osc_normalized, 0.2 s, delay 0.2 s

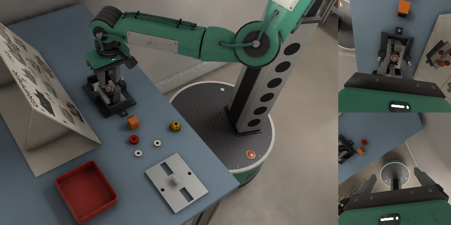R 494 -80 217, 0 0 -100, 0 -100 0, 110. L 590 221 72, 0 1 -100, 93 36 0, 35. Base. Camera 692 951 889, -24 -57 -79, -96 24 12

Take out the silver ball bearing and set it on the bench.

[0.000, 0.000, 0.000, 0.000, 0.000, 0.000, -1.00, -0.001, 0.004, -0.041, 0.000, 0.000, 0.000, 0.36, 0.000, 0.000, 0.000]
